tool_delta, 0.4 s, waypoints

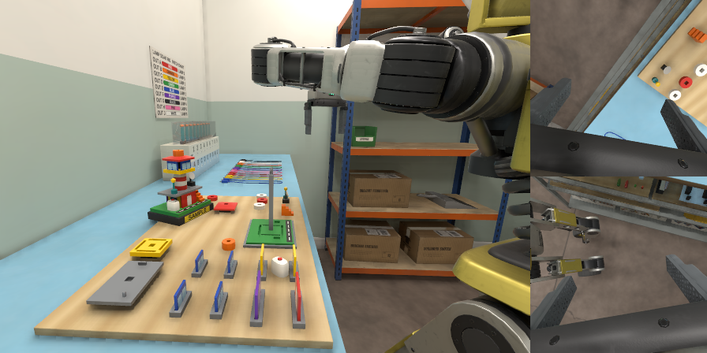R 454 -31 789, -38 91 -18, -42 0 91, 110. L 190 37 835, 0 100 0, -94 0 -34, 110. Base. Camera 274, 0 22 98, 100 0 0

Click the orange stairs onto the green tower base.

R500500500 L500500500 B587500500
